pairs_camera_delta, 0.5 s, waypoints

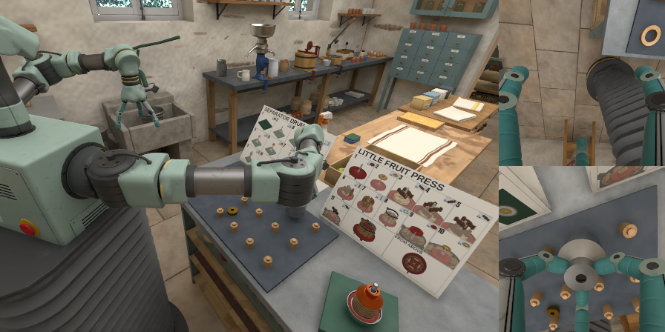R 176 110 905, -4 83 55, -17 54 -82, 34, tips 0 -26 132, 21 12 131, -21 12 131. L -447 -183 1018, -4 83 55, 96 19 -21, 142, tips 0 82 147, 71 -41 147, -71 -41 147. Base. Camera 1550, 4 -83 -55

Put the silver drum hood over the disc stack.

R: position x=+27 y=-46 z=-114 rotation rx=+0.1 ry=+0.0 rz=+0.0 grip=-15 thumb thumb_x=+0 thumb_y=+12 thumb_z=-7 index index_x=-15 index_y=-10 index_z=-10 middle middle_x=+15 middle_y=-9 middle_z=-9 | L: position x=+0 y=+0 z=+0 rotation rx=+0.1 ry=+0.0 rz=+0.0 | base forward=+0 left=+0 turn_left=+0.0
